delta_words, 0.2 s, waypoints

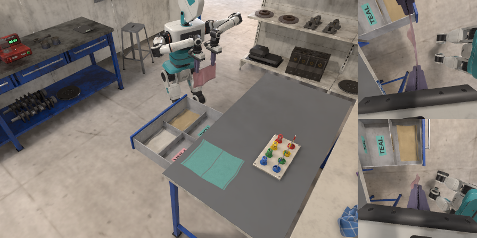R 117 1040 1696, 0 100 0, -63 0 78, 2. L 254 1042 1805, 0 100 0, -63 0 78, 2. Base. Camera 2052, -2 67 74, 100 2 0

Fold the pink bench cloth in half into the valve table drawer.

R left 1 near 1 close 1 L left 1 near 1 tipaway 0 close 1 B502500466
